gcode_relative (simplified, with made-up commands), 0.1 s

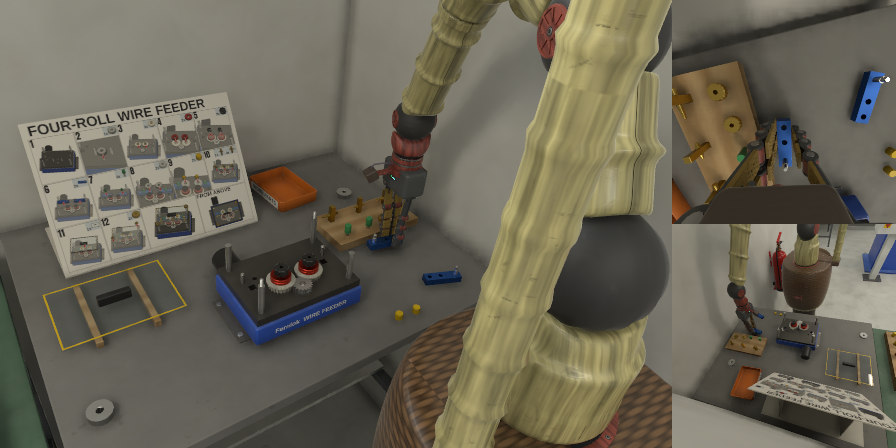R 575 -173 38, 0 0 -100, -100 5 0, 21. Base. Camera -198 441 726, 71 -42 -57, -46 -88 8

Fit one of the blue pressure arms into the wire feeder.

G91 G1 X-1.1 Y2.5 Z17.4 A0.0 B0.0 C0.0 S12.1
